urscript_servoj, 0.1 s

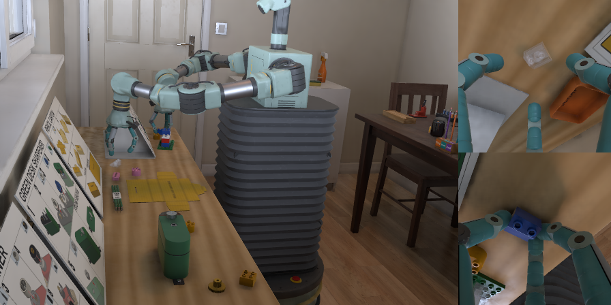R joints 77 67 -95 112 -128 91 14, 413 -368 17, -1 0 -100, -99 -10 1, 19, tips 0 -37 147, 6 6 146, -6 5 145. L joints 78 12 -76 59 -143 107 76, 637 77 64, 8 -3 -100, 42 91 1, 76, tips 0 46 147, 40 -23 147, -40 -23 146. Torso joints 257. Base. Camera 686 1840 598, -25 -92 -29, -97 24 7
servoj([1.3515, 1.1722, -1.6644, 1.9571, -2.2330, 1.5899, 0.2381]) # right
rq_move(221) # right
set_thumb([0.000, -0.037, 0.147]) # right
set_index([0.006, 0.006, 0.146]) # right
set_middle([-0.006, 0.005, 0.145]) # right
servoj([1.3531, 0.2043, -1.3270, 1.0234, -2.4885, 1.8707, 1.3212]) # left
rq_move(118) # left
set_thumb([0.000, 0.046, 0.147]) # left
set_index([0.040, -0.023, 0.147]) # left
set_middle([-0.040, -0.023, 0.146]) # left
set_torso([0.257])
set_base([0.000, 0.000, 0.0000])

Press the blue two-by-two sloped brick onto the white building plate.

servoj([1.3589, 1.1740, -1.6629, 1.9614, -2.2312, 1.5988, 0.2354]) # right
rq_move(247) # right
set_thumb([0.000, -0.020, 0.142]) # right
set_index([-0.007, -0.005, 0.136]) # right
set_middle([0.007, -0.004, 0.136]) # right
set_index([0.039, -0.023, 0.147]) # left
set_base([0.000, 0.000, -0.0001])
